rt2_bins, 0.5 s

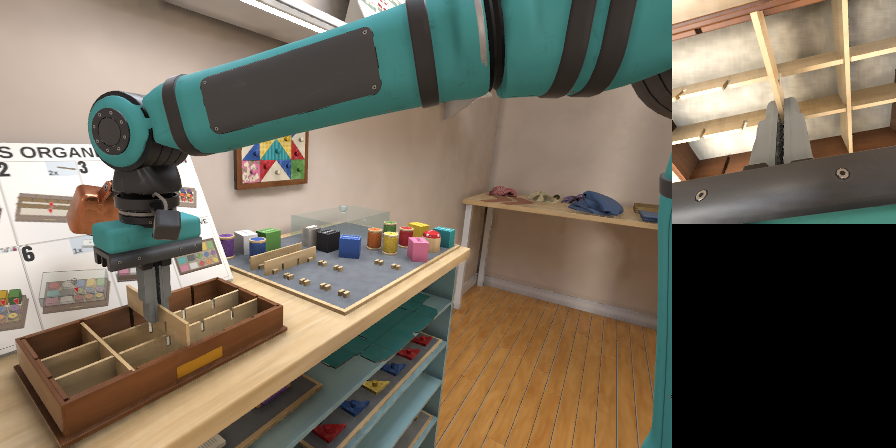R 701 13 915, 1 0 -100, 37 93 0, 3. Camera 365 355 1136, 27 -94 -22, -96 -28 4

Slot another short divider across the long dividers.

0 128 128 126 128 128 128 254
